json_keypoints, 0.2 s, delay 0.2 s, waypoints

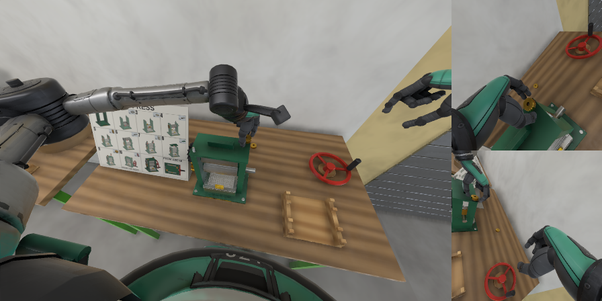R 457 -345 346, 11 20 -97, 71 67 21, 21, tips 15 22 125, 15 73 126, 6 44 74, -10 40 66, -22 39 59. L 424 9 244, -1 -1 -100, -94 35 0, 38, tips 16 -20 125, 23 -73 126, 7 -72 126, -10 -42 58, -22 -41 53. Base. Head 10 48. Camera 94 14 573, 63 12 -77, 17 -98 -1
{"right": {"points": [444.5, -368.6, 463.0, 442.6, -358.7, 341.6, 472.1, -331.1, 350.5], "thumb": [14.7, 21.6, 124.6], "index": [15.3, 72.7, 125.7], "middle": [6.3, 43.5, 73.9], "ring": [-9.6, 40.1, 65.8], "little": [-21.6, 39.5, 59.3]}, "left": {"points": [425.2, 10.0, 364.4, 397.4, 19.1, 244.5, 451.3, -0.8, 244.2], "thumb": [15.6, -19.9, 124.5], "index": [23.5, -72.9, 126.1], "middle": [6.9, -71.9, 125.8], "ring": [-9.8, -42.4, 58.3], "little": [-21.8, -40.7, 52.8]}, "base": [0.0, 0.0, 0.000], "head": [0.174, 0.839]}

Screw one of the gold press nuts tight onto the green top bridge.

{"right": {"points": [444.6, -368.2, 462.2, 442.6, -358.3, 340.8, 472.3, -330.5, 349.7], "thumb": [14.6, 21.6, 124.6], "index": [15.3, 72.9, 125.7], "middle": [6.3, 43.5, 74.0], "ring": [-9.7, 40.1, 66.2], "little": [-20.9, 39.6, 58.8]}, "left": {"points": [444.1, 15.2, 363.8, 415.4, 21.0, 243.8, 472.8, 10.1, 243.8], "thumb": [14.6, -20.6, 124.5], "index": [23.9, -73.7, 126.1], "middle": [6.9, -73.5, 125.8], "ring": [-9.8, -40.8, 63.4], "little": [-21.3, -39.5, 58.1]}, "base": [-0.1, 0.4, 0.000]}
